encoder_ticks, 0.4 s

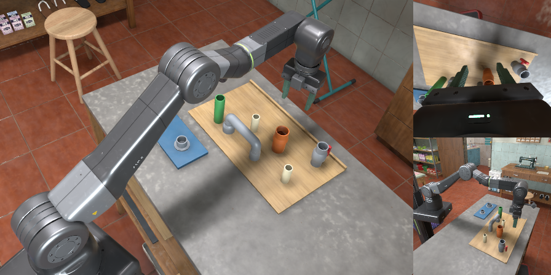R joints 9 68 21 0 91 -9, 785 -184 145, 0 0 -100, 0 -100 0, 66. Torso joints 447. Base. Camera -35 -462 958, 51 37 -77, 62 -79 3
2153,2823,2286,2049,3079,1942,66,447,0,0,2048

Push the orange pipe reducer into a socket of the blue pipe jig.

2172,2711,2523,2049,2956,1923,66,447,0,0,2048
